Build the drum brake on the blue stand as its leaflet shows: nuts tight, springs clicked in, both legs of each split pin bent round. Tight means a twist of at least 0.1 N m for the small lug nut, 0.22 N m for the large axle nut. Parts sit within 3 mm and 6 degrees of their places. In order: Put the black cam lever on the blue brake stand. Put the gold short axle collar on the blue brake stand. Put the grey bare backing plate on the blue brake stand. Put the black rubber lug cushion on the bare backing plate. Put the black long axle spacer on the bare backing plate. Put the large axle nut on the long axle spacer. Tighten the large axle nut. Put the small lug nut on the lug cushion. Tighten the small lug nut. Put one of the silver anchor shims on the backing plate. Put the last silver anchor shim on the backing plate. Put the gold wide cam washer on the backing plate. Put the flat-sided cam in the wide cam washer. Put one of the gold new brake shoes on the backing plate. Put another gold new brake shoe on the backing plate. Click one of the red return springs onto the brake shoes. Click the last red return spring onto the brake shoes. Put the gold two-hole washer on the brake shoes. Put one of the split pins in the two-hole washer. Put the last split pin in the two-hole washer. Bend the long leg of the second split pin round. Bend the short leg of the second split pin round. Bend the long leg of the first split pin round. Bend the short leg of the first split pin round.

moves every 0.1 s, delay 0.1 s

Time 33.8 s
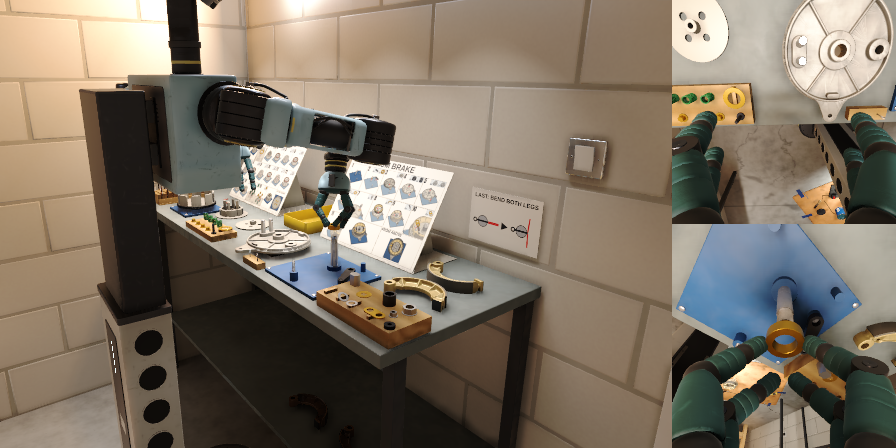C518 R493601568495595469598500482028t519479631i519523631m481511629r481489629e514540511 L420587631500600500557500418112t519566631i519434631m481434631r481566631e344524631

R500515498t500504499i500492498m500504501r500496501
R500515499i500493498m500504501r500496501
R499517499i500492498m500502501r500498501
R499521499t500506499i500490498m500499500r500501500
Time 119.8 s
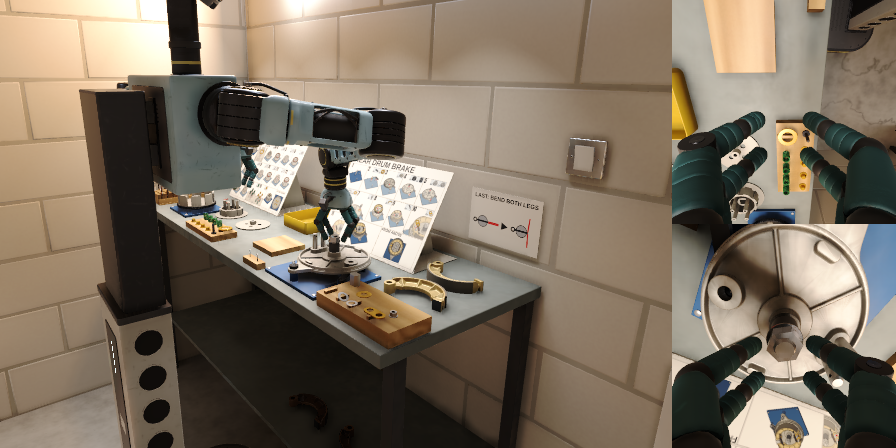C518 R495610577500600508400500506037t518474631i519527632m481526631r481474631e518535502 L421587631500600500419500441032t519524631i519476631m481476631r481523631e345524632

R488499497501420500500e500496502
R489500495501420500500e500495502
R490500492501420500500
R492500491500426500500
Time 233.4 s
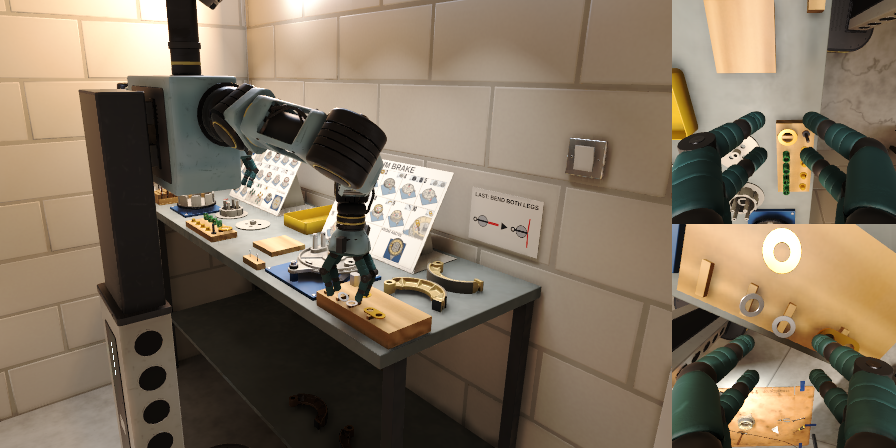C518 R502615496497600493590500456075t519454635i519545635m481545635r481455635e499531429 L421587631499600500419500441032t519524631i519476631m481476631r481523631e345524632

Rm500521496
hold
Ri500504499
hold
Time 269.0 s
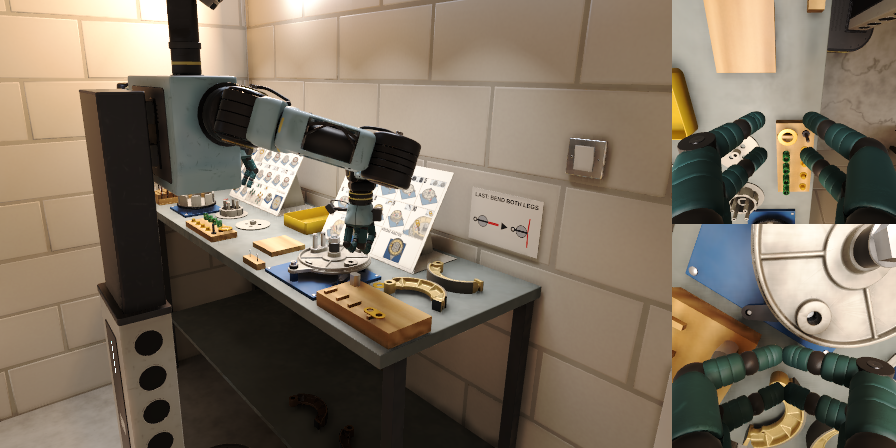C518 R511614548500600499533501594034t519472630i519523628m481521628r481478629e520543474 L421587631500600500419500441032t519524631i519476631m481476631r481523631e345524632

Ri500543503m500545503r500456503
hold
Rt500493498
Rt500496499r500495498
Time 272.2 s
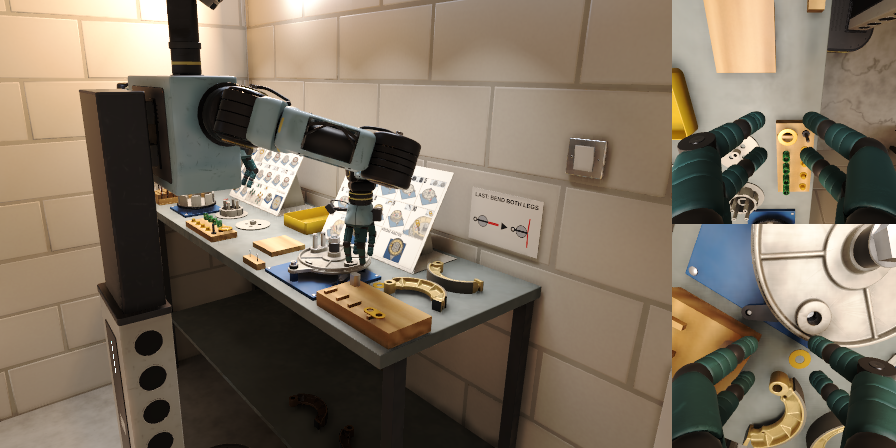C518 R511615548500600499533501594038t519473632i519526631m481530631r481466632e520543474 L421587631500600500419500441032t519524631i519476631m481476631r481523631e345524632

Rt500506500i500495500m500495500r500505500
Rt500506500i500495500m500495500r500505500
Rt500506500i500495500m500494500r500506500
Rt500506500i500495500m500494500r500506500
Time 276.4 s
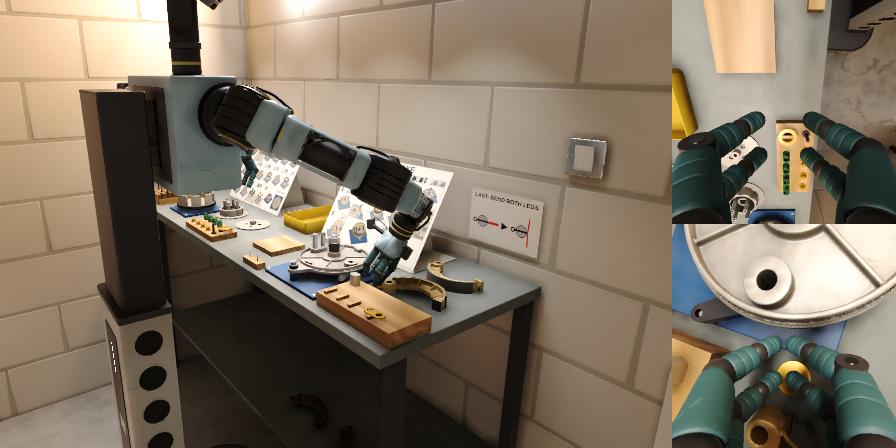C518 R520631550457589512555515582002t519491632i519509631m481509631r481490632e516554478 L421587631500600500419500441032t519524631i519476631m481476631r481523631e345524632

Rm500502501
R499501499
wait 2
R499502499
hold
R500501499
R501501499
R502501500m500503502
R503501500
R504501501m500504502
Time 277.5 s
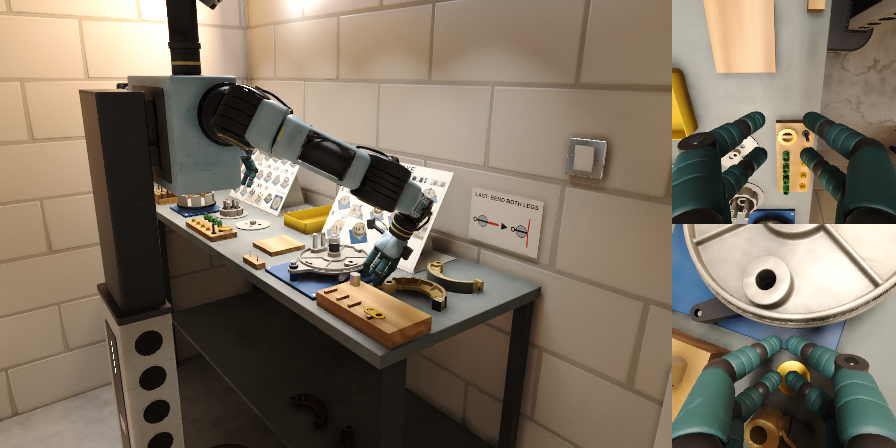C518 R520631551457589512555515582002t519491632i519509631m481508631r481490632e516554478 L421587631500600500419500441032t519524631i519476631m481476631r481523631e345524632

R505501502m500505502
R507501503
R509501504m500506502
R510501505m500507502
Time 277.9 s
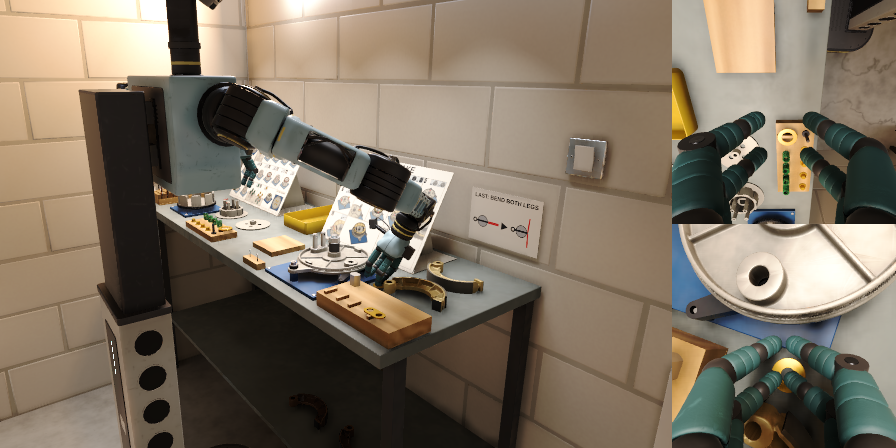C518 R522631552456589512555516582002t519491632i519509631m481507631r481490632e516554480 L421587631500600500419500441032t519524631i519476631m481476631r481523631e345524632

R510501505
R510501505
R510501505m500507503
R510501505m500507503
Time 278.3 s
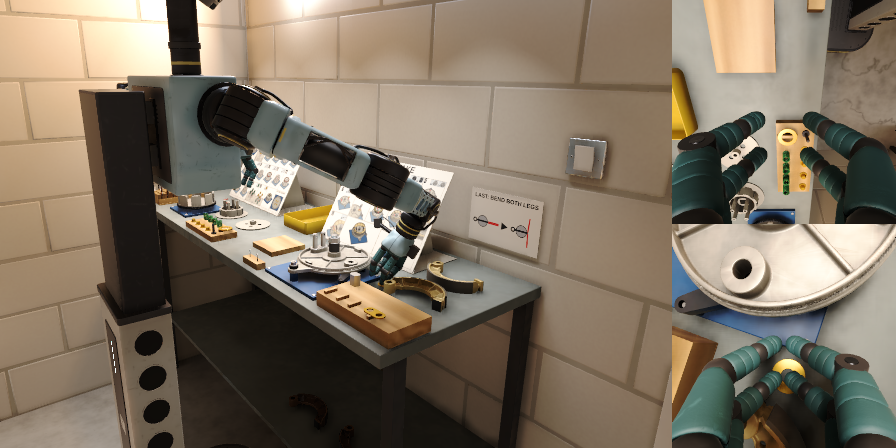C518 R525631553456589512555516582002t519491632i519509631m481508630r481490632e516554484 L421587631500600500419500441032t519524631i519476631m481476631r481523631e345524632

R510501505
R510502504m500508503
R510501505
R510501505
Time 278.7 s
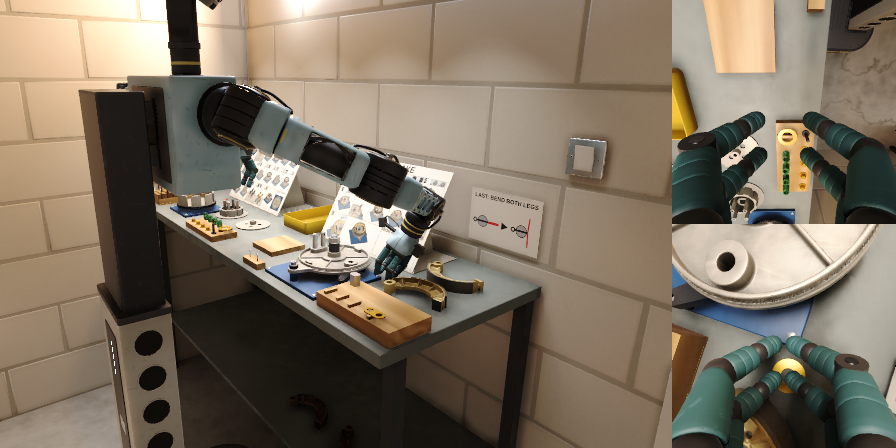C518 R529631555456589512555516582002t519491632i519509631m481508631r481490632e516554488 L421587631500600500419500441032t519524631i519476631m481476631r481523631e345524632

R511501505500500500500m500509503
R511501505
R510501505m500509503
R507501503
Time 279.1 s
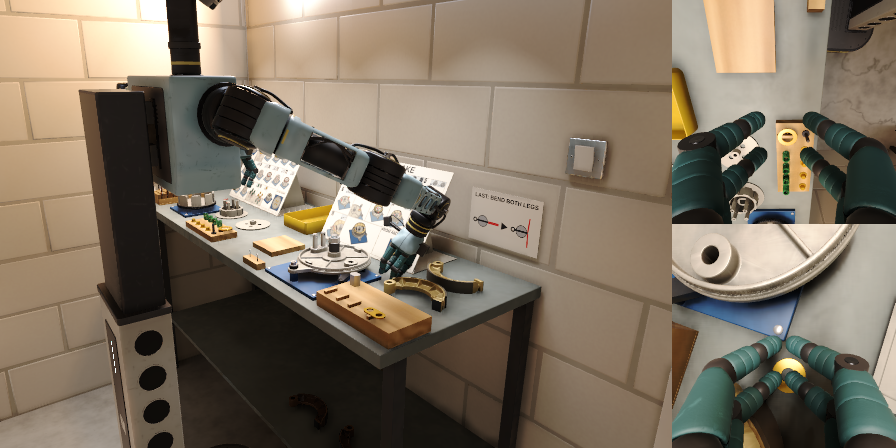C518 R532631557456589512555516582002t519491632i519509631m481509631r481490632e515554493 L421587631500600500419500441032t519524631i519476631m481476631r481523631e345524632

Rm500509503
hold
hold
hold
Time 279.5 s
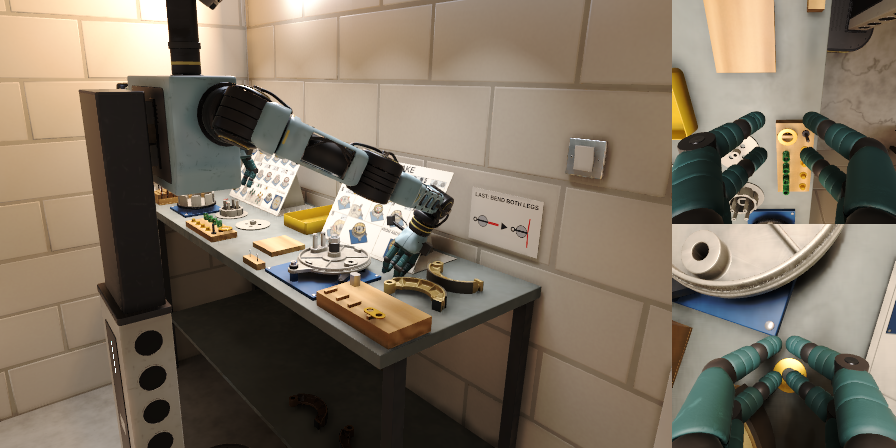C518 R533631558456589512555516582002t519491632i519509631m481510631r481490632e515554494 L421587631500600500419500441032t519524631i519476631m481476631r481523631e345524632

R500496499
R500492499500498499500
R501489500502490497500
R502489501504479494500m500499499
R503491502505469491500m500494498
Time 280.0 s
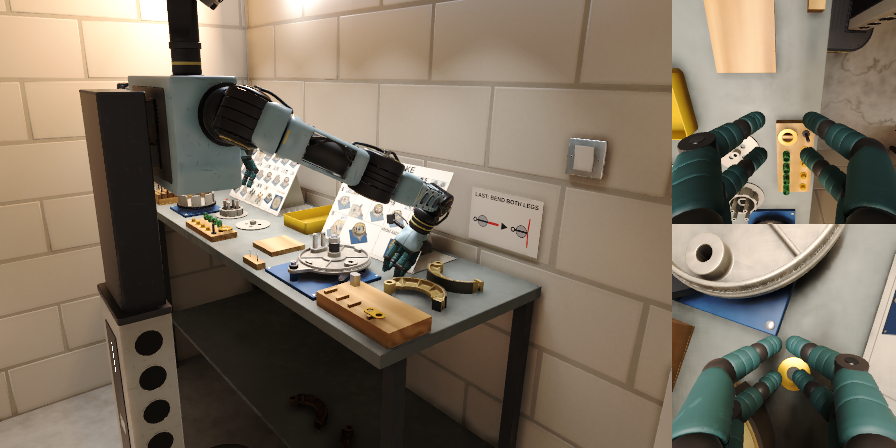C518 R534628558458590510548513587002t519491632i519509631m481517634r481490632e515553493 L421587631499600500419499441032t519524631i519476631m481476631r481523631e345524632

R503494502506462489500m500493498
R504496502507459488500
R504497502507457488500
R504498502507457487500m500499499
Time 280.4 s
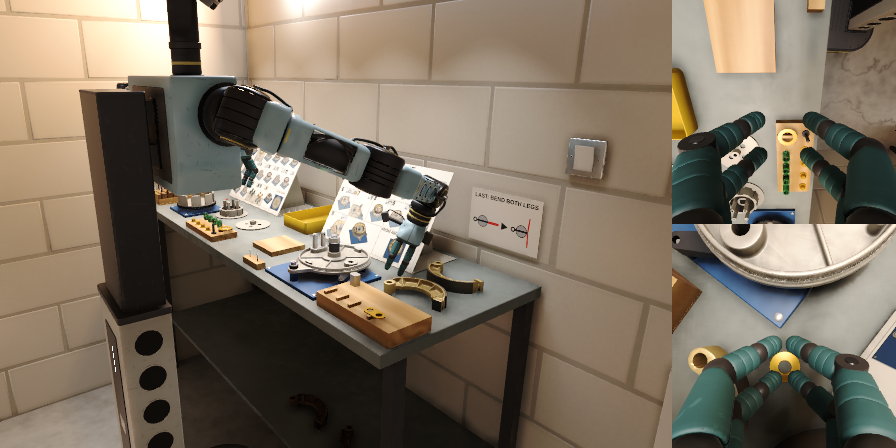C518 R535627559466594501514504599002t519491632i519509631m481510632r481490632e516551496 L421587631500600500419500441032t519524631i519476631m481476631r481523631e345524632

R503498502507457487500e503492501
R504498502507457487500
R504498501507457487500
R503499501507457488500
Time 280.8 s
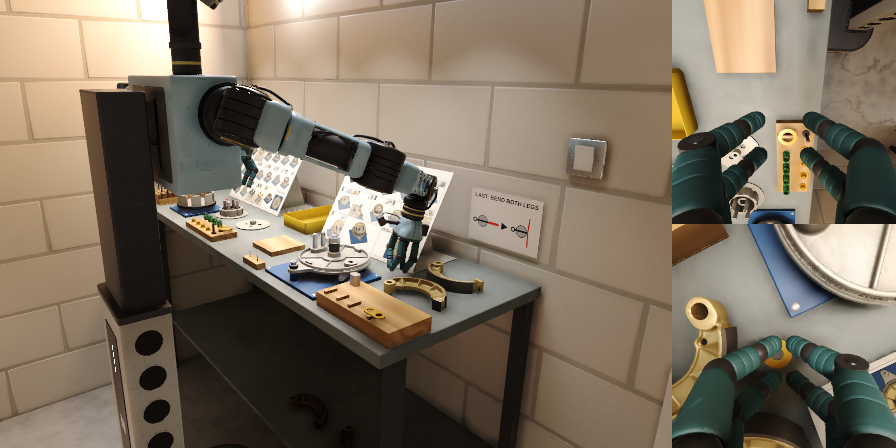C518 R537627560483598496461497592002t519491632i519509631m481510631r481490632e517549495 L421587631500600500419500441032t519524631i519476631m481476631r481523631e345524632

R504499501507458488500
R503501501506462489500
R503502500505467490500
R501502500504478493500
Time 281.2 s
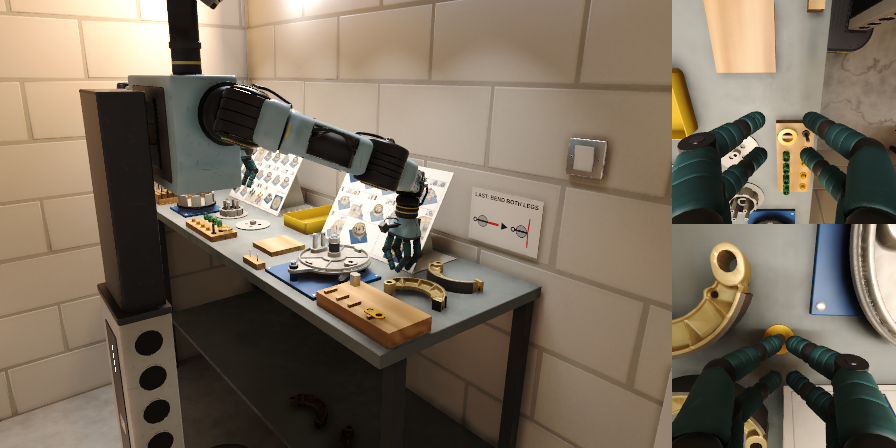C518 R539627560495600498429498570002t519491632i519509631m481510631r481490632e518548492 L421587631500600500419500441032t519524631i519476631m481476631r481523631e345524632

hold
hold
R500500499500499500500
hold
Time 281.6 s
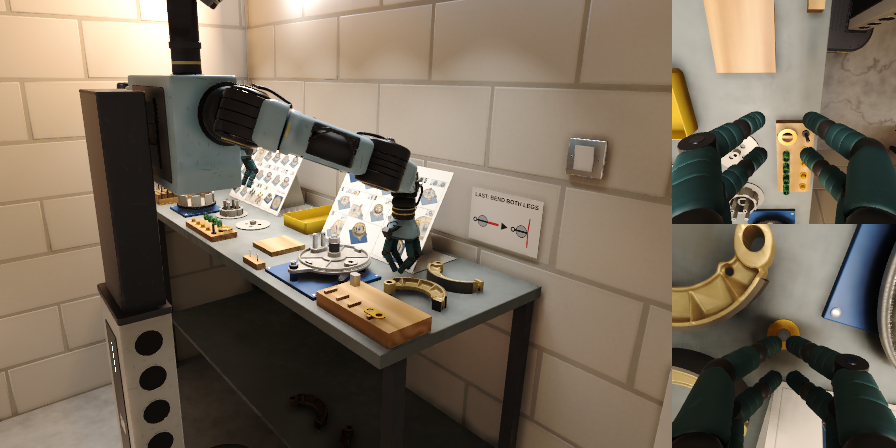C518 R539627561500600500419500559002t519491632i519509631m481510631r481490632e518548491 L421587631500600500419500441032t519524631i519476631m481476631r481523631e345524632

hold
hold
Rt500497500i500503501m500503501r500497500
Rt500483504i500516505m500516505r500484504
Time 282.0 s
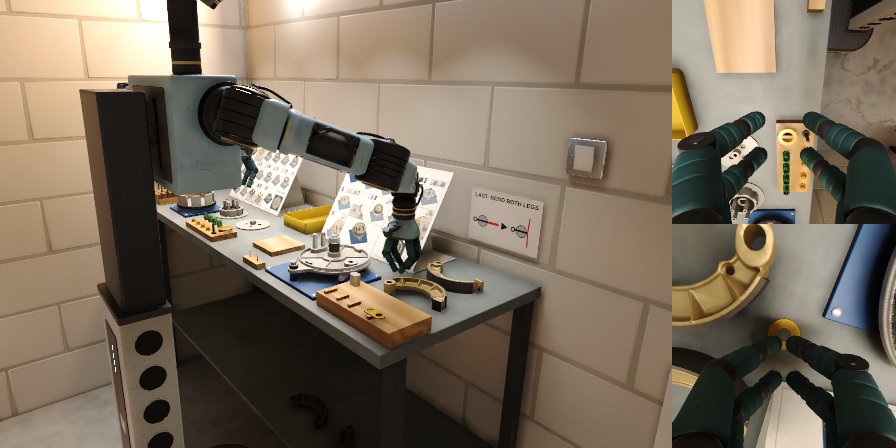C518 R539627561500600500419500559006t519489632i519511632m481511631r481489632e518548491 L421587631500600500419500441032t519524631i519476631m481476631r481523631e345524632

Rt500464504i500537505m500536505r500464504
Rt500454500i500549500m500548500r500452500
Rt500461496i500542496m500542496r500458496
Rt500477495i500526494
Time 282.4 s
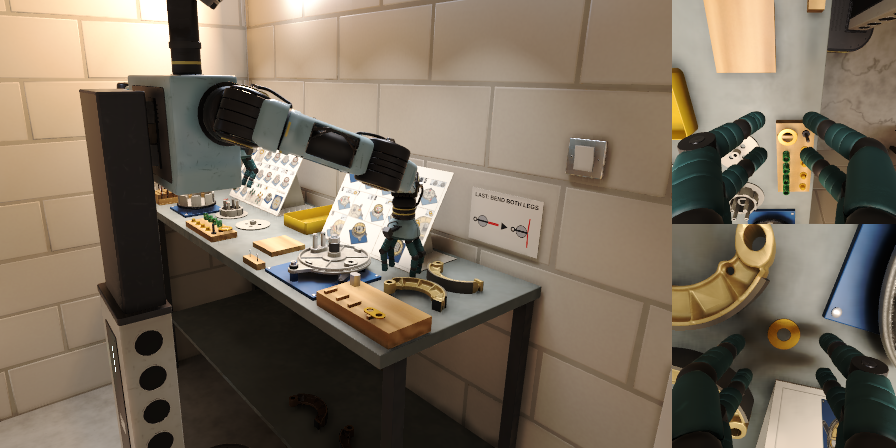C518 R539627561500600500419500559102t519440633i519558634m481558634r481442634e518548491 L421587631500600500419500441032t519524631i519476631m481476631r481523631e345524632

Rt500490497
hold
Rr500497499
Rr500497499
Rt500512500i500488500m500489499r500510499
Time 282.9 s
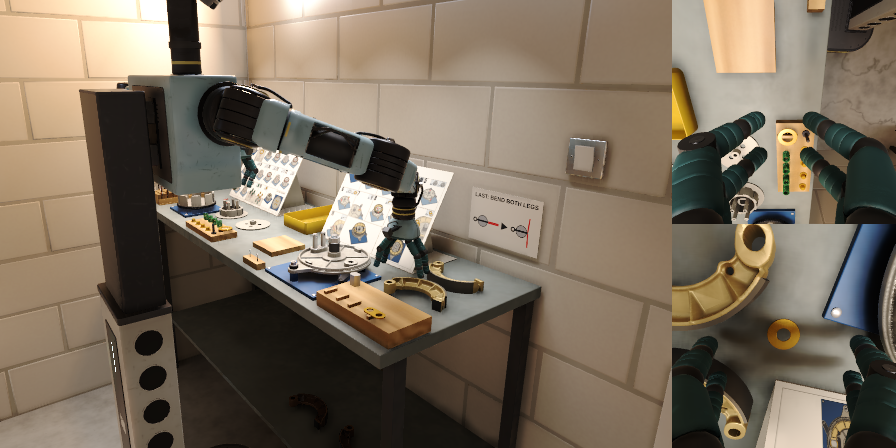C518 R539627561500600500419500559112t519435631i519565631m481565632r481435632e518548491 L421587631500600500419500441032t519524631i519476631m481476631r481523631e345524632

hold
Rt500511500i500488500m500490500r500511500
Rt500511500i500489500m500489500r500511500
Rt500511497i500489498m500489499r500511499
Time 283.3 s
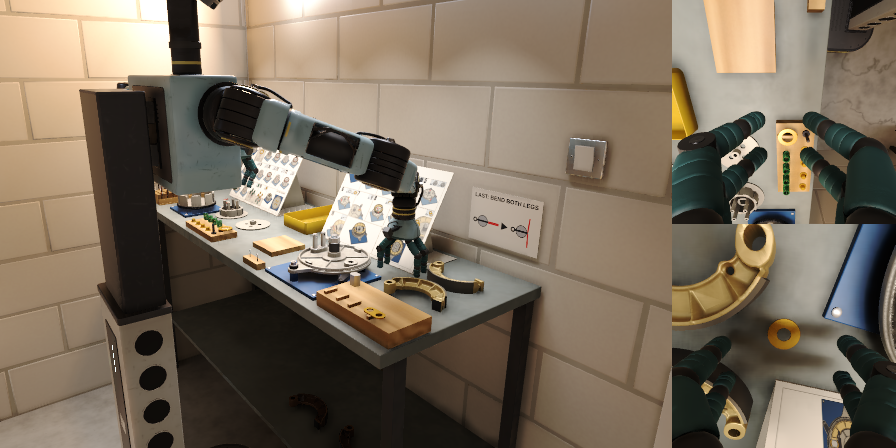C518 R539627561500600500419500559082t519451631i519550631m481551632r481449632e518548491 L421587631500600500419500441032t519524631i519476631m481476631r481523631e345524632

Rt500511493i500489493m500489496r500511495
Rt500514484i500487486m500489488r500511488
Rt500515483i500484483m500483482r500517482
Rt500512487i500487486m500485485r500514485
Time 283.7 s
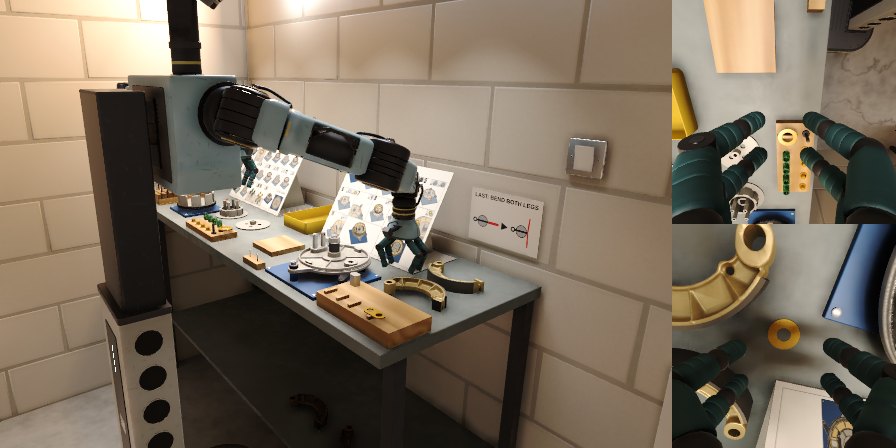C518 R539627561500600500419500559052t519467617i519535620m481537622r481463622e518548491 L421587631500600500419500441032t519524631i519476631m481476631r481523631e345524632

Rt500508492i500490489m500489488r500511488
Rt500503497i500496496m500493493r500504495
Rt500502498i500498497m500498497r500502497
Rt500500499i500499500m500501500r500500499
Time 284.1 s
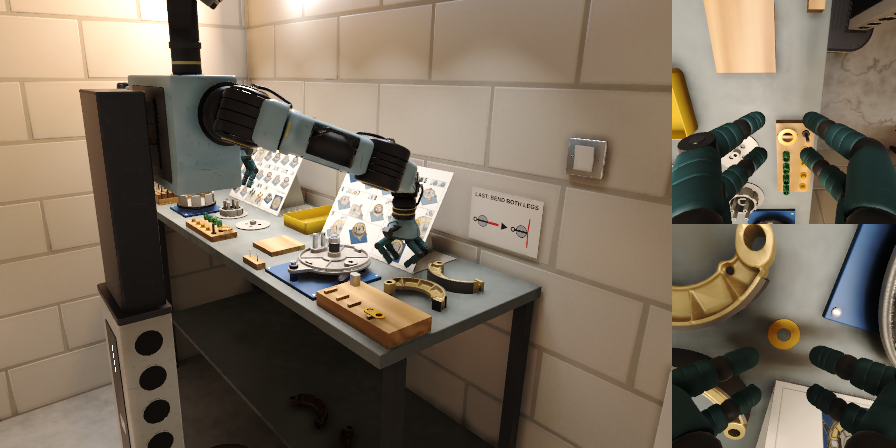C518 R539627561500600500419500559034t519475609i519526610m481526611r481474610e518548491 L421587631500600500419500441032t519524631i519476631m481476631r481523631e345524632

Rt500503498i500495498m500497499r500504498
Rt500501500i500498499m500499499r500502499
Rt500503499i500496498m500496498r500504498
R500502499t500499501i500501500m500500499r500500499
R501508501
R501514502r500499500e497503509
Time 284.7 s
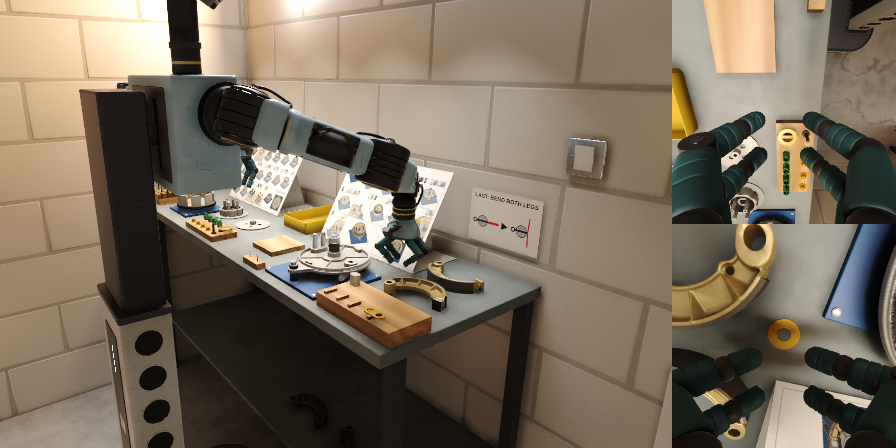C518 R539628561500600500419500559030t519477609i519523609m481524609r481476609e518548491 L421587631500600500419500441032t519524631i519476631m481476631r481523631e345524632

R501517502
R500518501
R500519499
R499516499
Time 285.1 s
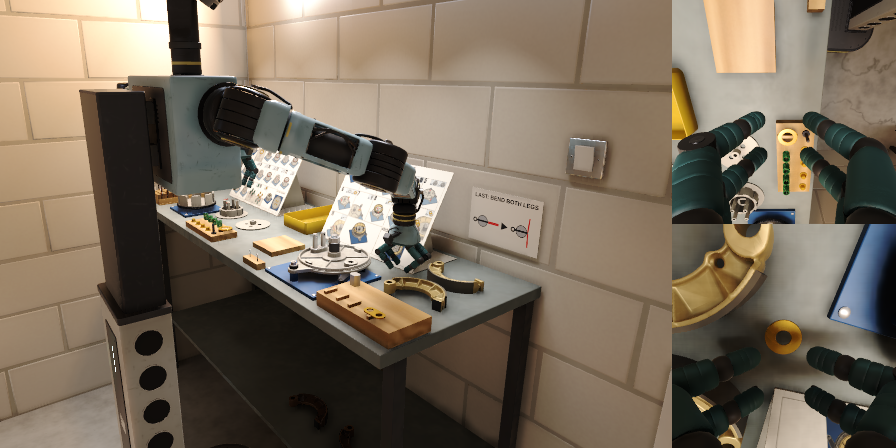C518 R540633562500600499419500559032t519476609i519524609m481524609r481476609e516550494 L421587631499600500419500441032t519524631i519476631m481476631r481523631e345524632

hold
hold
R500501499
hold
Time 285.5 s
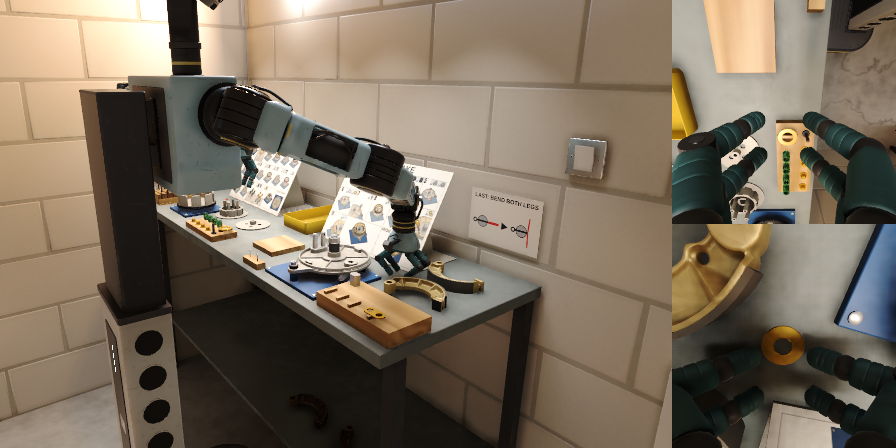C518 R540637561500600500419500559032t519476609i519524609m481524609r481476609e516551495 L421587631500600500419500441032t519524631i519476631m481476631r481523631e345524632

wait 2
R499502499
R499504499
R499506499
R500506499
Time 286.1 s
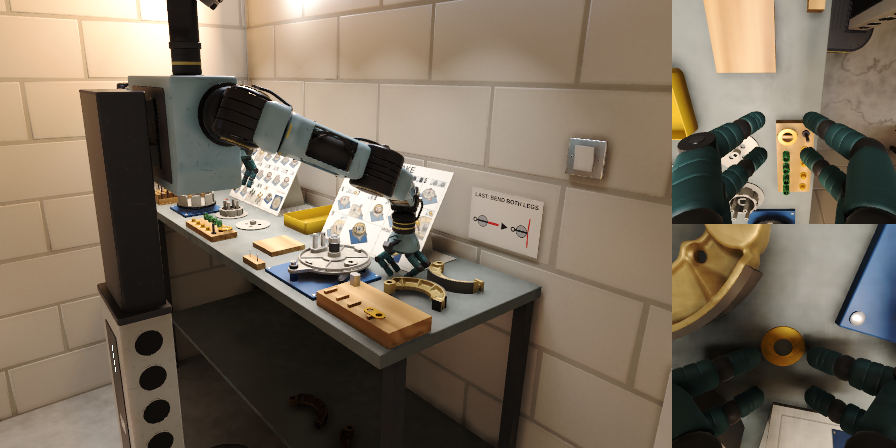C518 R540638562500600500419500559032t519476609i519524609m481524609r481476609e515552496 L421587631500600500419500441032t519524631i519476631m481476631r481523631e345524632

R500506498
R499506498
R500499499
hold
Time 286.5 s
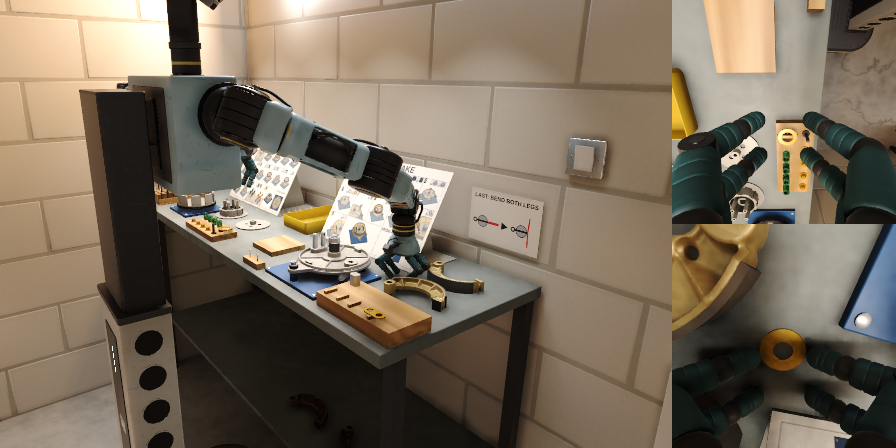C518 R540639562500600500419500559032t519476609i519524609m481524609r481476609e515552496 L421587631500600500419500441032t519524631i519476631m481476631r481523631e345524632

R500499499
hold
hold
hold
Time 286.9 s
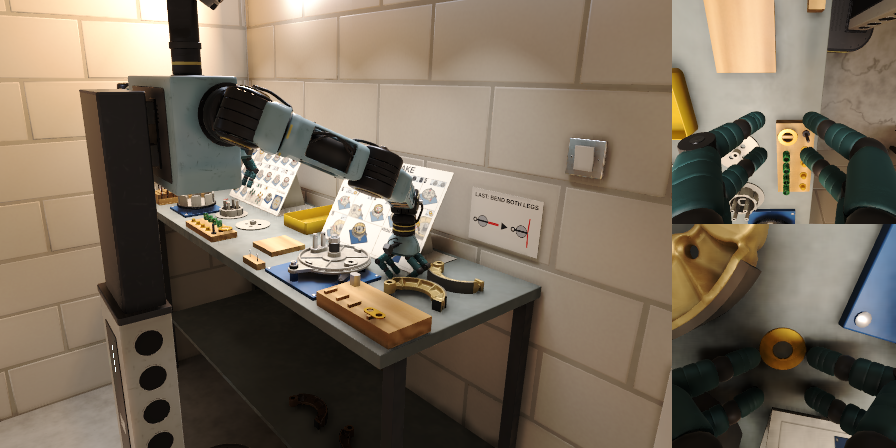C518 R540639562500600500419500559033t519475609i519524609m481524609r481476609e515552496 L421587631500600500419500441032t519524631i519476631m481476631r481523631e345524632

hold
R499500498
hold
R499501498
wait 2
Rt500505500i500495500m500495500r500505500
hold
Rt500505500i500495500m500495500r500505500
